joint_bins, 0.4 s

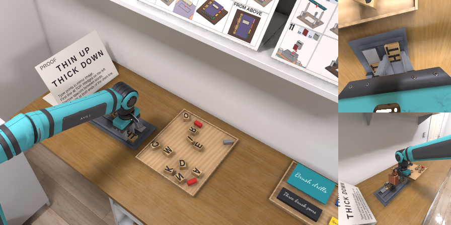R joints 12 4 105 0 71 -97, 670 -125 29, -1 0 -100, -100 7 1, 33. Base. Camera 13 -717 1137, 57 34 -75, 52 -85 1

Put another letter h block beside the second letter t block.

128 128 128 127 127 129 112 128 128 128
